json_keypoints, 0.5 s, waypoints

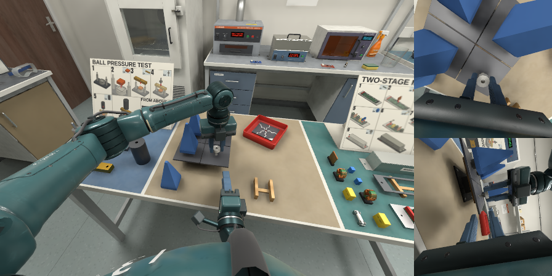R 418 14 70, 98 18 -5, 5 0 100, 26. L 527 59 89, 1 0 -100, 35 -94 1, 26. Base. Camera 112 15 515, 73 14 -67, 18 -98 0
{"right": {"points": [300.3, -8.5, 76.0, 417.0, 13.6, 47.7, 419.2, 13.6, 93.3]}, "left": {"points": [525.2, 58.7, 209.3, 534.8, 36.8, 89.4, 518.8, 80.4, 89.2]}, "base": [0.0, 0.0, 0.000]}

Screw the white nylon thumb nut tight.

{"right": {"points": [300.2, -8.6, 76.0, 417.0, 13.6, 47.7, 419.1, 13.5, 93.3]}, "left": {"points": [525.7, 58.7, 199.1, 534.1, 39.0, 79.2, 519.8, 78.0, 79.0]}}
